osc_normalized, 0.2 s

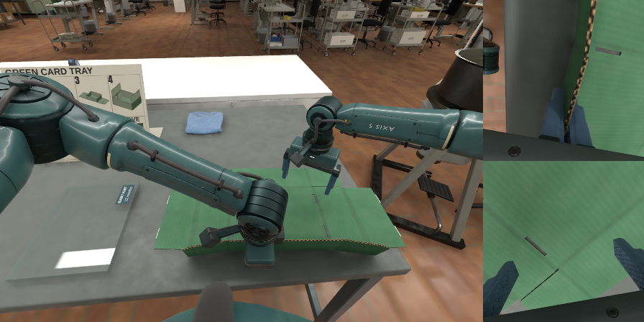R 504 -226 50, 0 0 -100, 59 81 0, 110. L 337 -60 39, 23 -2 -97, 97 -9 23, 2. Base. Head -6 41. Camera 112 -8 485, 75 -7 -66, -10 -100 0

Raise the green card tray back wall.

[0.056, 0.010, 0.016, -0.001, 0.001, -0.214, -1.00, 0.000, 0.000, 0.000, 0.000, 0.000, 0.000, 1.00, 0.000, 0.000, 0.000, 0.000, 0.000]
